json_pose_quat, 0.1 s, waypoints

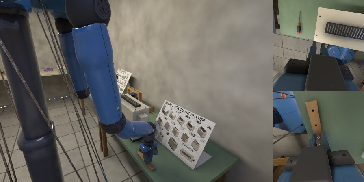R 387 -90 29, 0 0 -100, 100 1 0, 20. L 407 439 337, 24 17 -96, 0 -99 -17, 17. Base. Camera -31 -646 708, 49 81 -32, 86 -51 0
{"right": {"position": [0.387, -0.090, 0.029], "rotation": [0.001, -0.705, -0.709, -0.001], "gripper": 0.020}, "left": {"position": [0.407, 0.439, 0.337], "rotation": [0.085, -0.989, 0.010, -0.122], "gripper": 0.017}, "base": [0.000, 0.000, 0.000]}

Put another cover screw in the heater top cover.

{"right": {"position": [0.387, -0.090, 0.028], "rotation": [0.002, -0.708, -0.706, 0.002], "gripper": 0.000}}
